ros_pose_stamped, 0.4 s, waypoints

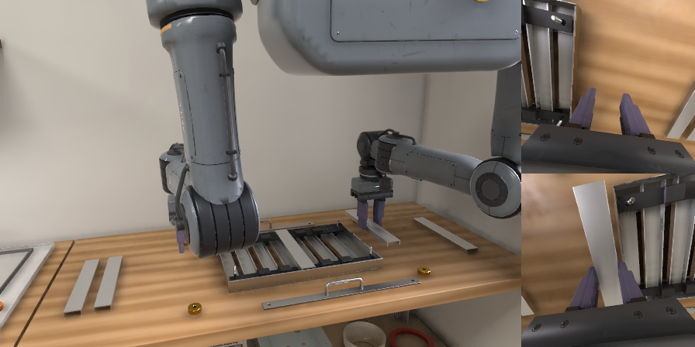R 386 -191 69, 0 1 -100, -5 100 1, 33. L 366 271 69, 0 1 -100, -5 100 1, 40. Base. Camera -473 260 458, 95 -18 -26, -19 -98 -3
right_pose: {position: {x: 0.3858, y: -0.1908, z: 0.0688}, orientation: {x: -0.025, y: 1.000, z: 0.003, w: 0.000}}
right_gripper: {position: 0.0333}
left_pose: {position: {x: 0.3663, y: 0.2708, z: 0.0694}, orientation: {x: -0.024, y: 1.000, z: 0.003, w: 0.000}}
left_gripper: {position: 0.0403}
base: {forward: 0.0000, left: 0.0000, turn_left: 0.000}

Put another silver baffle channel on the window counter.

right_pose: {position: {x: 0.3936, y: -0.3142, z: 0.0645}, orientation: {x: -0.024, y: 1.000, z: 0.001, w: 0.001}}
right_gripper: {position: 0.0236}
left_pose: {position: {x: 0.3751, y: 0.1208, z: 0.0707}, orientation: {x: -0.023, y: 1.000, z: 0.001, w: 0.001}}
base: {forward: 0.0000, left: 0.0001, turn_left: 0.000}
